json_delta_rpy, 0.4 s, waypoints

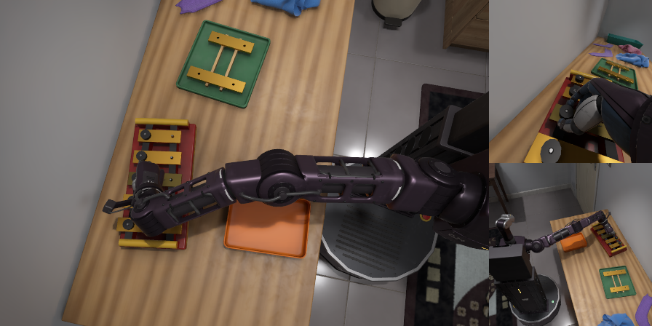R 258 -778 84, 12 -48 -87, -97 -24 0, 17, tips 13 19 104, 13 60 105, 5 36 62, -8 34 55, -18 33 50. Base. Camera 315 -458 892, -23 -10 -97, -37 93 -1

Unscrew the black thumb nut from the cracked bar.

{"arm": {"rotation": {"roll": 0.0, "pitch": 0.0, "yaw": 6.9}, "grip": 0.12, "thumb": {"thumb_x": 0.0, "thumb_y": 5.0, "thumb_z": 0.0}, "index": {"index_x": 0.0, "index_y": -5.0, "index_z": 0.0}, "middle": {"middle_x": 0.0, "middle_y": 0.1, "middle_z": 0.3}, "ring": {"ring_x": 0.0, "ring_y": 0.0, "ring_z": -0.5}, "little": {"little_x": 0.2, "little_y": 0.1, "little_z": 0.0}}, "base": {"forward": 0.0, "left": -0.1, "turn_left": 0.0}}
